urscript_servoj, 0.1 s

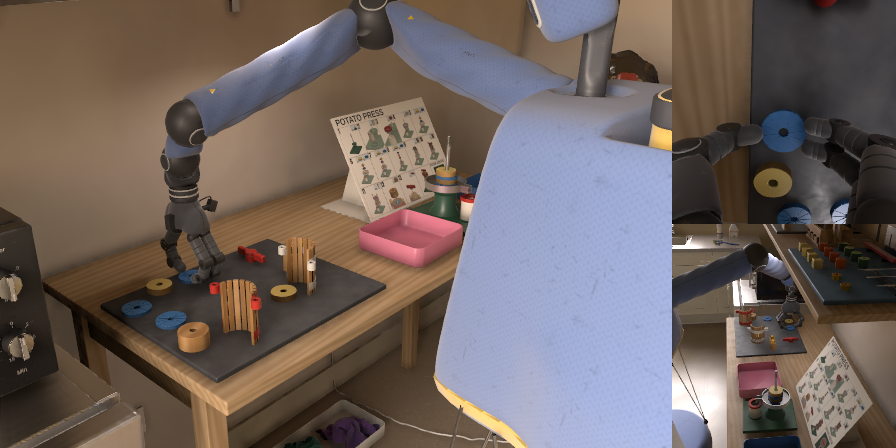R joints 114 -10 -123 79 -57 30 -9, 778 250 21, 0 0 -100, -99 -16 0, 47, tips 0 -37 161, 15 32 160, -15 33 160. Torso joints 559. Base. Camera -376 844 645, 70 -61 -37, -66 -75 0
servoj([1.9950, -0.1739, -2.1554, 1.3752, -0.9944, 0.5240, -0.1491])
rq_move(176)
set_thumb([0.000, -0.037, 0.161])
set_index([0.015, 0.032, 0.160])
set_middle([-0.015, 0.033, 0.160])
set_torso([0.559])
set_base([0.000, 0.000, 0.0000])

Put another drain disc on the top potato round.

servoj([1.9966, -0.1749, -2.1548, 1.3718, -0.9970, 0.5302, -0.1518])
rq_move(202)
set_thumb([0.000, -0.034, 0.160])
set_index([0.015, 0.029, 0.159])
set_middle([-0.015, 0.030, 0.160])
set_base([0.000, 0.000, -0.0001])
